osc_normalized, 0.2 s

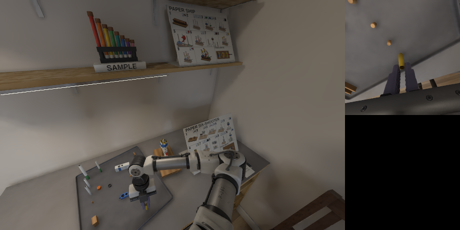R 501 124 56, -24 -8 -97, 29 -96 0, 11. Base. Head 0 31. Camera 260 0 697, 85 0 -52, 0 -100 0

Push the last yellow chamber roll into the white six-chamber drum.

[0.003, -0.003, 0.141, 0.000, 0.001, -0.006, 0.82, 0.000, 0.000, 0.000, 0.000, 0.000]
